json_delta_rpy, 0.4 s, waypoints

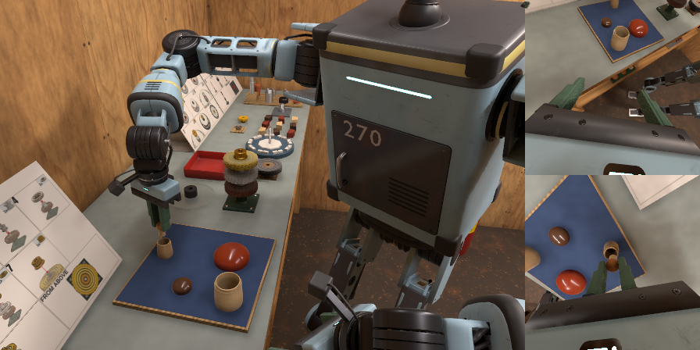R 440 -344 106, 0 0 -100, 23 -97 0, 22. L 456 111 153, -9 -71 -70, -99 13 0, 95. Base. Camera 755 336 638, -60 -63 -49, -73 68 1

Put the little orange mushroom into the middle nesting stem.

{"right": {"position": {"x": 1.7, "y": 3.0, "z": -24.2}, "grip": 0.16}, "left": {"position": {"x": 0.0, "y": 0.1, "z": 0.0}}}
